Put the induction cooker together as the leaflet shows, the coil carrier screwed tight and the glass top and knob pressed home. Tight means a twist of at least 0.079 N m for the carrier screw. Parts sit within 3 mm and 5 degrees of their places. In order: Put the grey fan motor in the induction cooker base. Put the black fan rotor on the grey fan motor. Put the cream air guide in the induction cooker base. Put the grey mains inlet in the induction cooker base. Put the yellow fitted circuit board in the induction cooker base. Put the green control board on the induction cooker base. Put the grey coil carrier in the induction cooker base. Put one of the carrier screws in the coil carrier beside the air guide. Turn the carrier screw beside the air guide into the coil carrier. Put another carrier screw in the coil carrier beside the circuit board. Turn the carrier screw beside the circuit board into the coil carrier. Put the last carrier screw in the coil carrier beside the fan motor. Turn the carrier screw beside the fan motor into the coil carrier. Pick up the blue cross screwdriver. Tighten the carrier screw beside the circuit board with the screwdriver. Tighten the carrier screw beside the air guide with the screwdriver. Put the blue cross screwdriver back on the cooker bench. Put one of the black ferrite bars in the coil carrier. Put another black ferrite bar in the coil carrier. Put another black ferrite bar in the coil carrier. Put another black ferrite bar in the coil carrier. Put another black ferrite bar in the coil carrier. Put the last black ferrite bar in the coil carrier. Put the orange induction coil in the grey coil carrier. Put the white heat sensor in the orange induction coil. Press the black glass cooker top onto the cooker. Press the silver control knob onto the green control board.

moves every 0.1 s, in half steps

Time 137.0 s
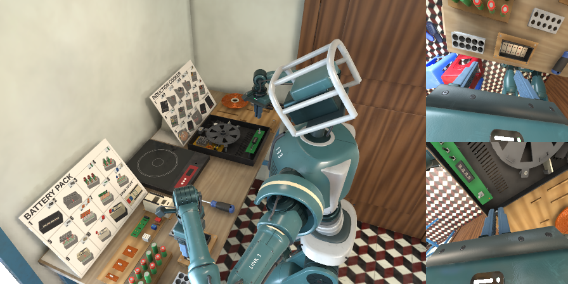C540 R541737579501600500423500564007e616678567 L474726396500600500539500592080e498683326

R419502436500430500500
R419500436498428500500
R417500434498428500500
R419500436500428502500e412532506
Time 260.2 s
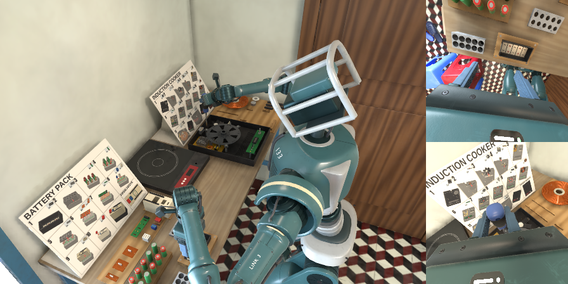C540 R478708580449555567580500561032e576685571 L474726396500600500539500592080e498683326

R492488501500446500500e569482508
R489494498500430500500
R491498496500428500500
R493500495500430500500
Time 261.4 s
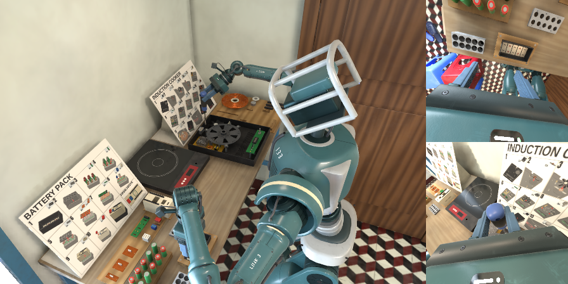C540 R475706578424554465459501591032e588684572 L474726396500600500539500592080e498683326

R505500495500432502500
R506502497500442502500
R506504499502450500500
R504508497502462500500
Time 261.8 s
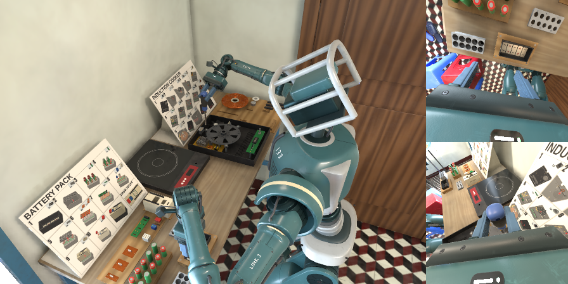C540 R477707578447553434423501563032e565685568 L474726396500600500539500592080e498683326

R504512497502474500500
hold
hold
hold
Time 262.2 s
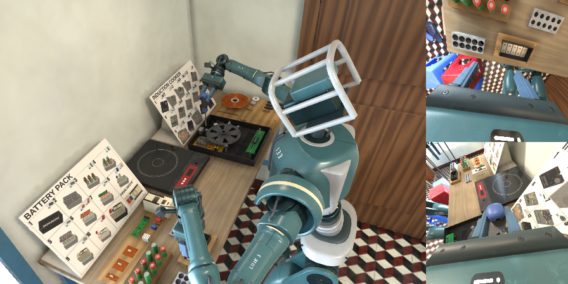C540 R477708578455554429416500554032e556683565 L474726396500600500539500592080e498683326

hold
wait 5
R502508500
R502514500
R500514500
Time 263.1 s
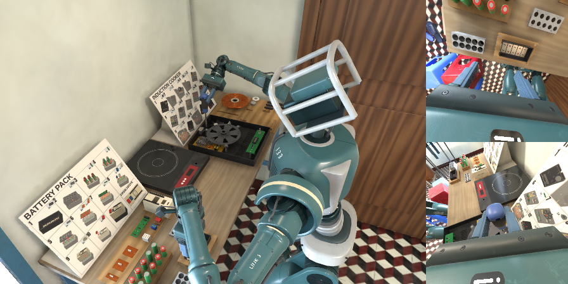C540 R477710578454554429416500554032e557684565 L474726396500600500539500592080e498683326

R498510500500502500500
R498506500500512500500
R498504502500524500500
R498504502500534500500
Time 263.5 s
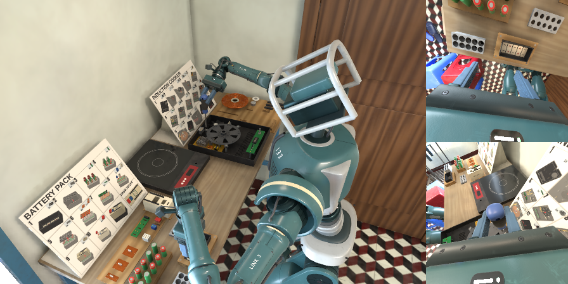C540 R477711578448554434421500562032e564686568 L474726396500600500539500592080e498683326

R498504502500538500500
R498504502500538498500
R498504502500538498500
R498504502500538498500
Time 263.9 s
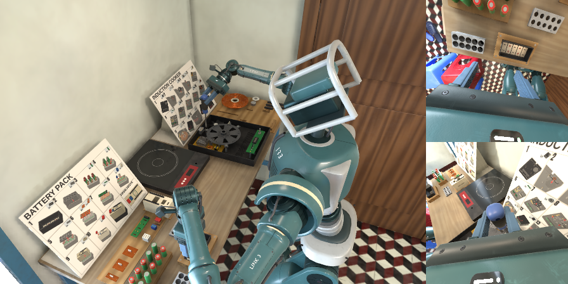C540 R476711578431553451442500582032e581688571 L474726396500600500539500592080e498683326

R500504502500538498500
R499504504500538498500
R499504504499536496500
R501504504499532496500
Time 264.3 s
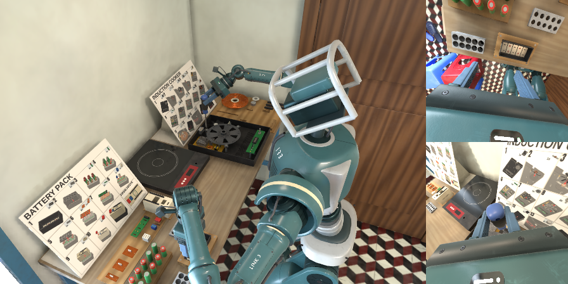C540 R476711579420554473468500595032e592686572 L474726396500600500539500592080e498683326

R502504502500528498500
R502504502498516498500
hold
R500504502497502496500
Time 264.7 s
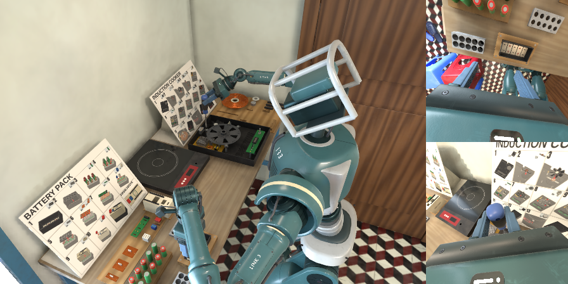C540 R476711579417553483479500598032e595685572 L474726396500600500539500592080e498683326

R500504500
hold
R500504500499504496500
R500504502499514496500
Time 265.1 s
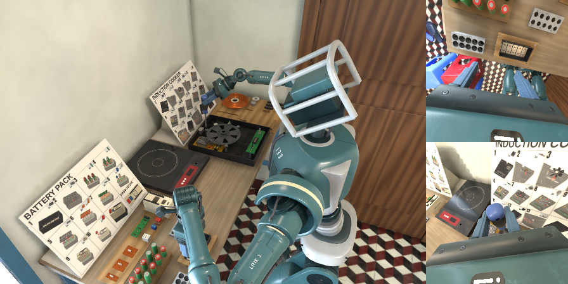C540 R476711579417554484481499598032e595685572 L474726396500600500539500592080e498683326

R503504504497528496500
R503504504498536498500
R503506504497538496500
R501504504497536496500
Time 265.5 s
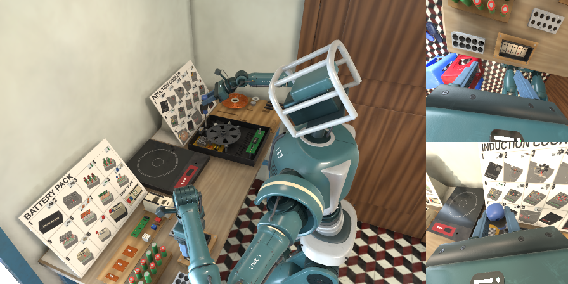C540 R476711580416554503503499600032e598683571 L474726396500600500539500592080e498683326

R501504504497532496500
R501504504495522497500
hold
hold
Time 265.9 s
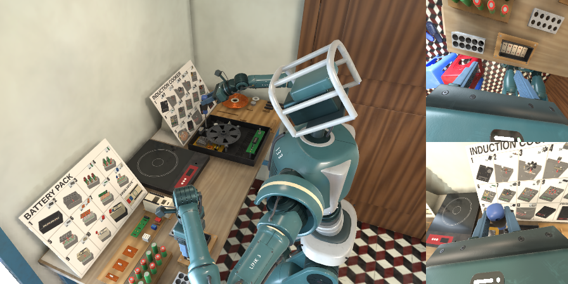C540 R476711580417554515517499599032e597683571 L474726396500600500539500592080e498683326

R500504502498504498500
hold
hold
R498502502498494498500
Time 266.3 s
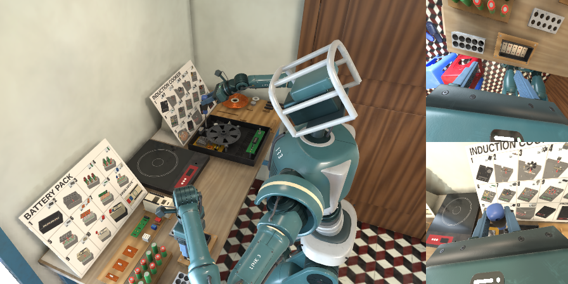C540 R476711580417554515517499599032e597683571 L474726396500600500539500592080e498683326

R496498503498488498500
R498484502498490498500
R500468500
R502458491500494498500
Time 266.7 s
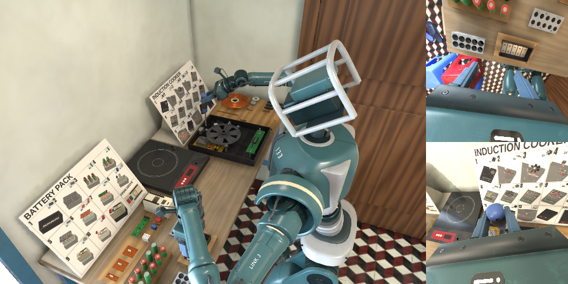C540 R476708580417555509511501599032e597682571 L474726396500600500539500592080e498683326

R504460479501486494500e494482503
R508474454500472488500
R513490428501458482500
R518502411502448479500
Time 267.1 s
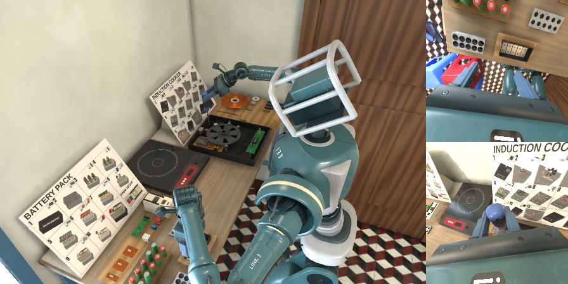C540 R478702571422562493491500600032e595680572 L474726396500600500539500592080e498683326

R521504405506444479500
R523508404508442476500
R523510404510440476500
R524514408512442477500
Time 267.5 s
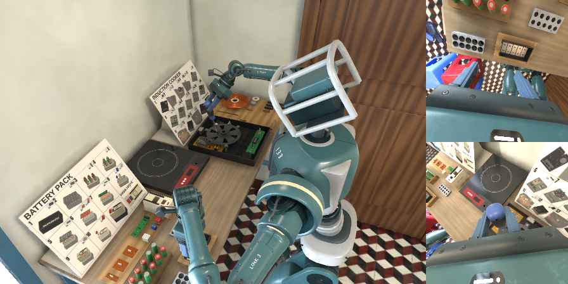C540 R483704550443575467449500586032e588679572 L474726396500600500539500592080e498683326

R526516412514442479500
R527516414517442483500
R525516414519444484500
R523520416521444484500
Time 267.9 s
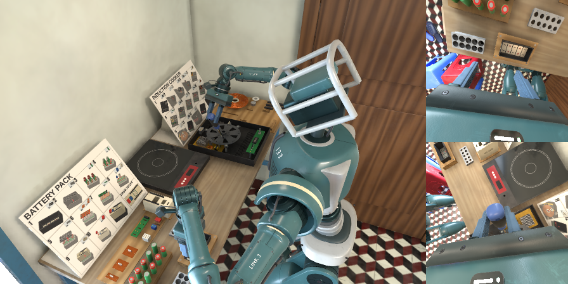C540 R489707531471586458418499557032e576679571 L474726396500600500539500592080e498683326

R523522418524444485500e432486484
R522522423524446489500e438482483
R523522425525446493500e439488481
R521526425526446495500
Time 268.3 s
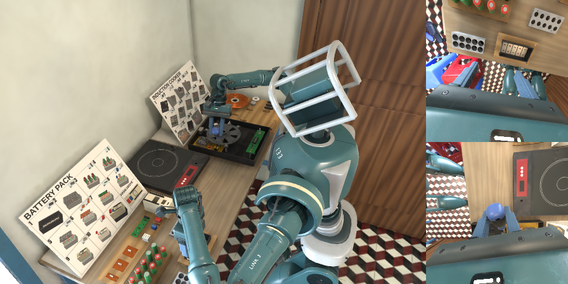C540 R494712514494595468402500518032e562676567 L474726396500600500539500592080e498683326

R519528427526446497500
R517528428527448501500
R515530428527448503500
R515532430527450505500
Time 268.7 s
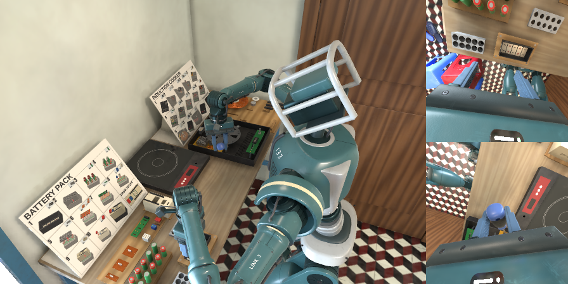C540 R498719498503599488403500478032e547675560 L474726396500600500539500592080e498683326

R512534433526450509500
R510538433525450512500
R510546433525452514500
R508558435523452516500
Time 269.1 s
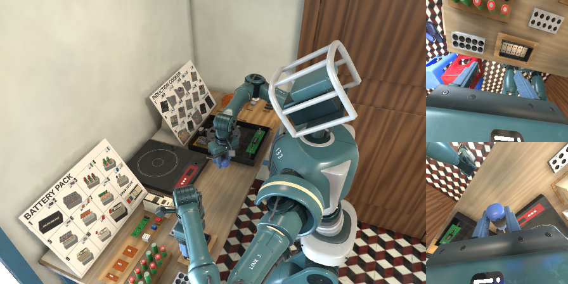C540 R500728483495600508418501443032e533674548 L474726396500600500539500592080e498683326

R506568436522454520500
R507574438520456523500
R505576440519458523500
R504578442517462525500
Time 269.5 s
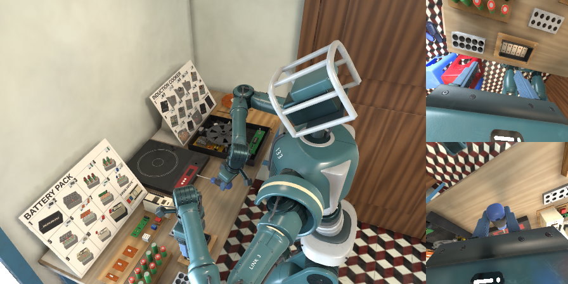C540 R502744470474595519442500419032e521679533 L474726396500600500539500592080e498683326

R503576449515466526500
R501570461512474522500
R500560476507484515500
R500546488503492508500
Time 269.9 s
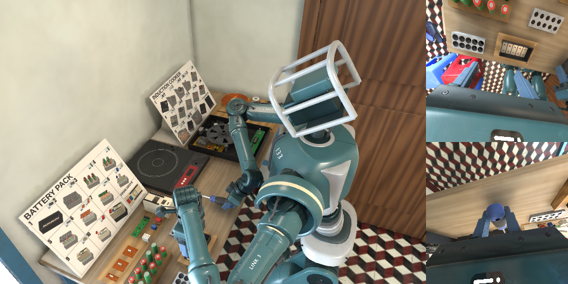C540 R502759461455587520459500409032e516687520 L474726396500600500539500592080e498683326

R501530496501496504500
R502514500
R500504500
hold
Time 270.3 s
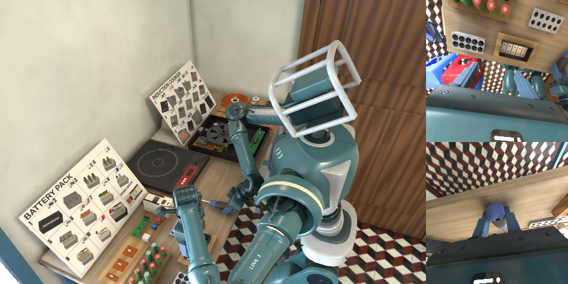C540 R502764460454586520461500408032e515689519 L474726396500600500539500592080e498683326

hold
R500498500502500500515
R500498500502500500512
hold
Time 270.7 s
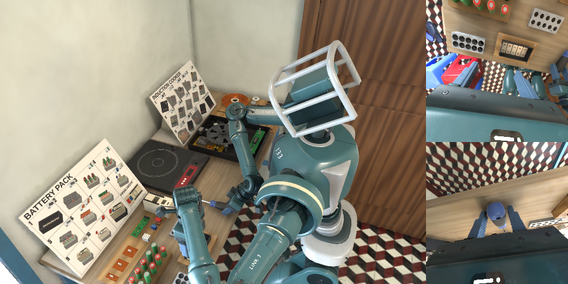C540 R502763460454586520461501408044e515689519 L474726396500600500539500592080e498683326

hold
hold
hold
R500484500
R500466500
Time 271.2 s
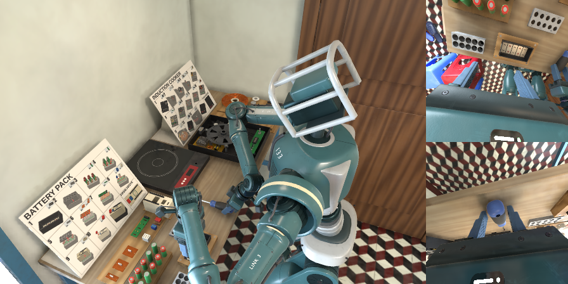C540 R502761460454586520461501408044e515688519 L474726396500600500539500592080e498683326

R500448500
R500436500
R500430502500502500500
R501432506500504500477
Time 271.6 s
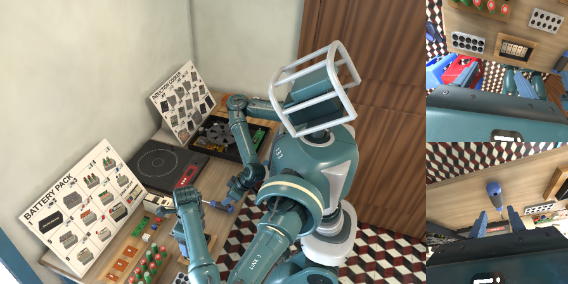C540 R502747460454586521460500408044e515681521 L474726396500600500539500592080e498683326

R508442523500512498500
R518454543497524496500
R529474568497538494500e522472551
R537490589495550495500e532466561
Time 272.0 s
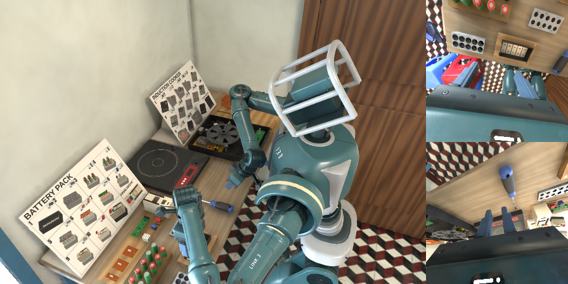C540 R507739472462588528441500419021e519674528 L474726396500600500539500592080e498683326

R543500598495556493500
R543502602493558493500
R546502603493560493500
R546502603493560493500
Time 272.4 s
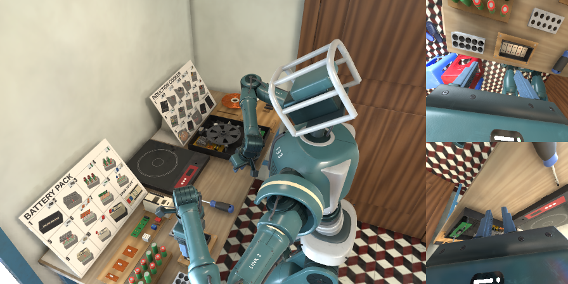C540 R516739494481591535412500452021e531673546 L474726396500600500539500592080e498683326

R545502601491560496500
R545502599491560496500
R545502599491560498500
R545500598492558499500
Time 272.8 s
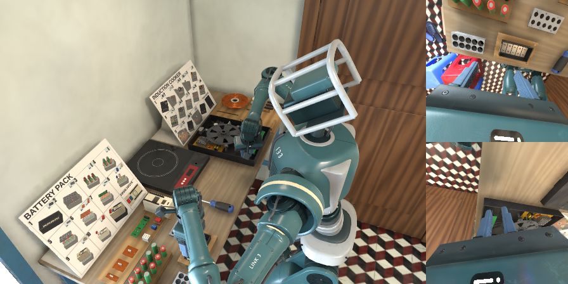C540 R526739517499594533400500496021e555674564 L474726396500600500539500592080e498683326

R545500598492558499500
R543500598490558500500
R540502596490558502500
R540502596492558503500
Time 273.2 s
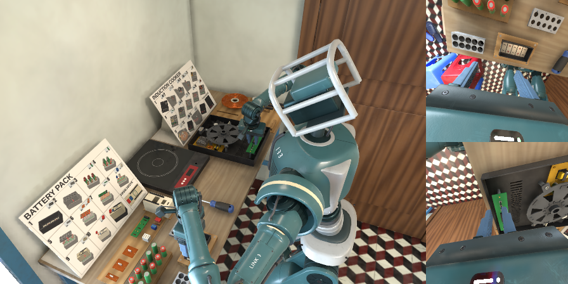C540 R535739538510597523408500540021e584676572 L474726396500600500539500592080e498683326

R540500596492560503500
R540500596493560505500
R538500597495558507500
R538500597495558507500
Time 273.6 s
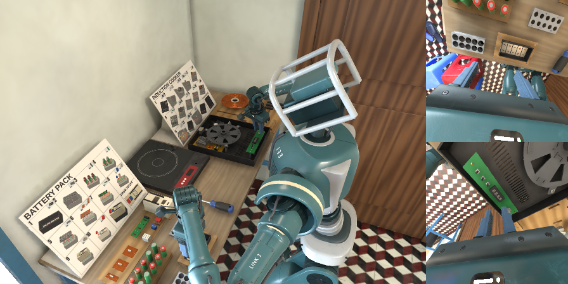C540 R544739559514598512435500576021e607678570 L474726396500600500539500592080e498683326

R538500597495558507500
R536502597496558509500
R536502597498558509500
R536500597498558509500
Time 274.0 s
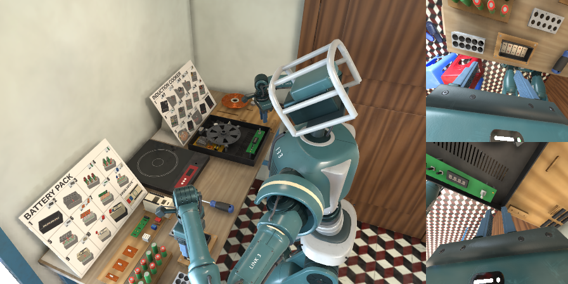C540 R552740580511599502474501597021e619679566 L474726396500600500539500592080e498683326

R536500597500558510500
R537500599500560510500e515506491
R534500597502558510500e505506495
R531504592503554508500e498502498
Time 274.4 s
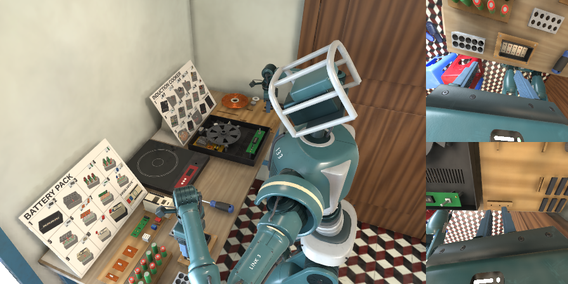C540 R559740602503600498519501598021e622680564 L474726396500600500539500592080e498683326

R526518576503544506500e494500501
R518536556503532506500
R509554529503516504500
R502562512502506500500
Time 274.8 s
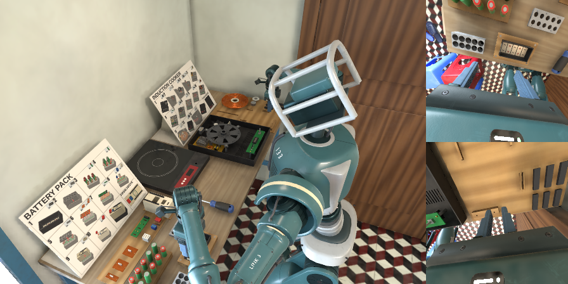C540 R563749612500600499538501592021e621680565 L474726396500600500539500592080e498683326

R500552502
R500536500
R500518500
hold
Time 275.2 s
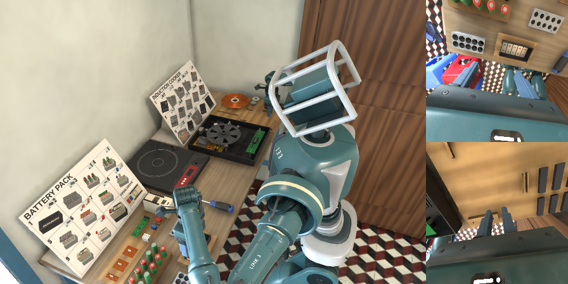C540 R563755612500600499539501592021e618680566 L474726396500600500539500592080e498683326

hold
R500500500
B500499500
B501496500
B504489500
B506481500
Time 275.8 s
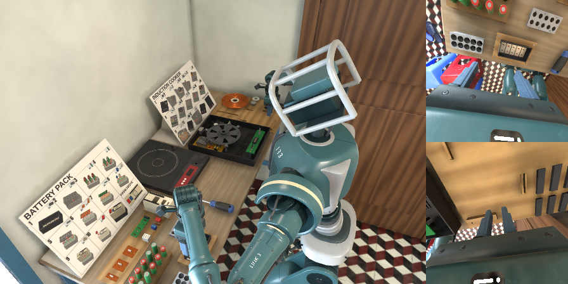C540 R563755614500600500539500592021e619680568 L474726398500600500539500592080e498683328

B508475500
B509471500
B510469500
B510469501
